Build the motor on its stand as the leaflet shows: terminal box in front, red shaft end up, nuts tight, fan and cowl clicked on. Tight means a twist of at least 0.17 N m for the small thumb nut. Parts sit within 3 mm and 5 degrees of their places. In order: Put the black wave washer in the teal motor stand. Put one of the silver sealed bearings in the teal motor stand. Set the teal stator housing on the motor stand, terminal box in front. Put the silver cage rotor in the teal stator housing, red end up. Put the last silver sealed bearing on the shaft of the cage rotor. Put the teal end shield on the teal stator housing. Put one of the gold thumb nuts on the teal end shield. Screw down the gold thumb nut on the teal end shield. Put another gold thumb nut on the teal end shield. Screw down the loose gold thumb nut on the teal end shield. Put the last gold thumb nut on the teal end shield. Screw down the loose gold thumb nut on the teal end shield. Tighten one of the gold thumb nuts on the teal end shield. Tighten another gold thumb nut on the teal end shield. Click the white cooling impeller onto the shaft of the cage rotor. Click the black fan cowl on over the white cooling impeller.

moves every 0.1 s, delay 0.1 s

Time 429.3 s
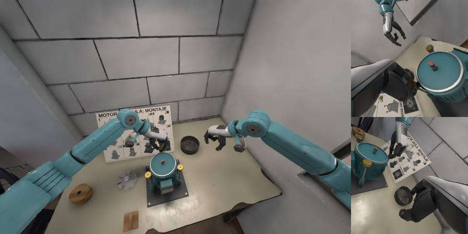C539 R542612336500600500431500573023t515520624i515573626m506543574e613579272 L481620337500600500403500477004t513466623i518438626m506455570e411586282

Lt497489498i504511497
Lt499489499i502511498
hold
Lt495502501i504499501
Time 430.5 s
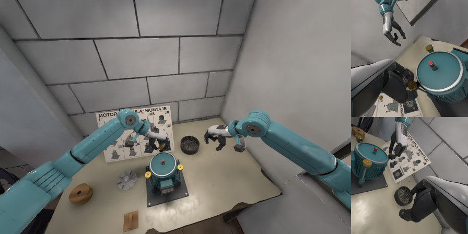C539 R542612336500600500431500573023t515520624i515573626m506543574e613579272 L481620337500600500403500477015t514474624i517431626m506455570e411586282

Lt501487498i501513498
Lt498489498i502512498
Lt497492498i502509498
Lt497493498i503508498
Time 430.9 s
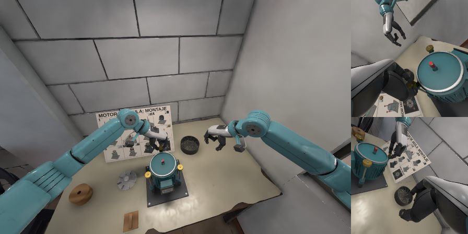C539 R542612336500600500431500573023t515520624i515573626m506543574e613579272 L481620337500600500403500477004t516466623i516438625m506455570e411586282

Lt497492498i503509498
Lt497491498i504509497
Lt496490498i504510497
Lt497489498i504511497
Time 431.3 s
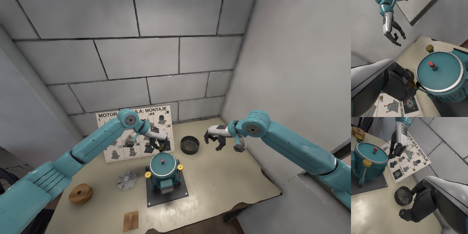C539 R542612336500600500431500573023t515520624i515573626m506543574e613579272 L481620337500600500403500476004t511466623i519438626m506455570e411586282

Lt499489498i503511497
Lt500490499i501510498
Lt496501501i504500501
Lt495504501i505496501
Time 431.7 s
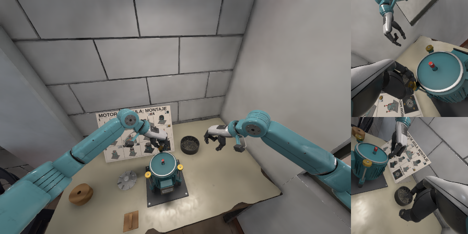C539 R542612336500600500431500573023t515520624i515573626m506543574e613579272 L481620337500600500403499477000t504461623i527443625m506455570e411586282

Lt494505500i505495500
Lt499506500i501494500
Lt506508500i493492500
Lt514509500i487492500
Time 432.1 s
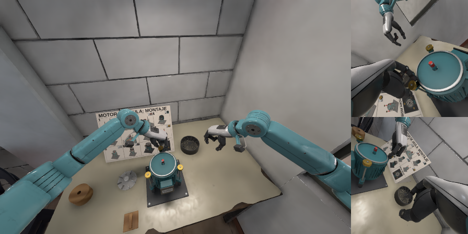C539 R542612336500600500431500573023t515520624i515573626m506543574e613579272 L481620337500600500403500477004t499466624i531439625m506455570e411586282

Lt515507500i485494500
Lt511501500i491500500
Lt505494499i496507499
Lt502488498i501513498
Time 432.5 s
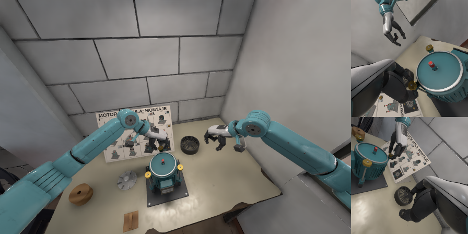C539 R542612336500600500431500573023t515520624i515573626m506543574e613579272 L481620337500600500403500477016t515474624i516430626m506455570e411586282

Lt501487498i502513498
Lt498490498
Lt497493498i502508498
Lt496492497i503509497
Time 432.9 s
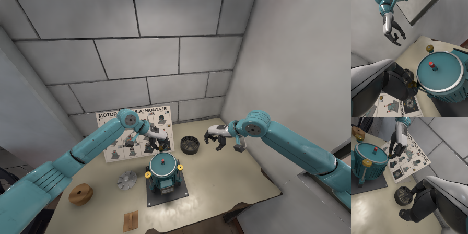C539 R542612336500600500431500573023t515520624i515573626m506543574e613579272 L481620337500600500403500477004t516466624i516438626m506455570e411586282

Lt496492498i504509497
Lt496491498i504510497
Lt497490498i504510497
Lt498489498i503511497
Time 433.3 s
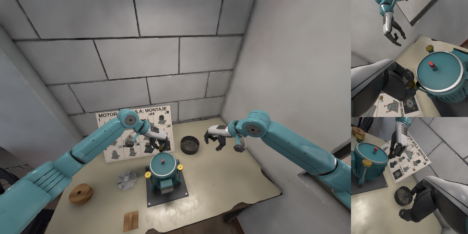C539 R542612336500600500431500573023t515520624i515573626m506543574e613579272 L481620337500600500403500476003t510465623i521438625m506455570e411586282

Lt500489499i502511498
Lt501490499
Lt495503501i504498501
Lt494505500i506495500
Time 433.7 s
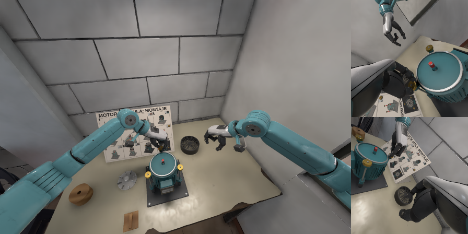C539 R542612336500600500431500573023t515520624i515573626m506543574e613579272 L481620337500600500403499476000t504461623i527443625m506455570e411586282

Lt496507500i504493500
Lt503508500i497492500
Lt511509500i489491500
Lt516507500i485493500
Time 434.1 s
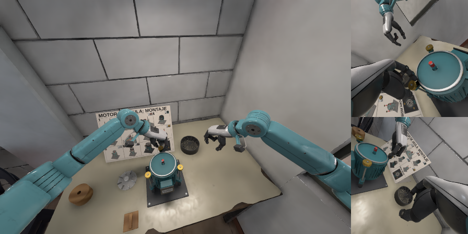C539 R542612336500600500431500573023t515520624i515573626m506543574e613579272 L481620337500600500403500477006t500467624i530437625m506455570e411586282

Lt513503500i488498500
Lt507497500i494504500
Lt502490499i499511499
Lt501487498i501513498
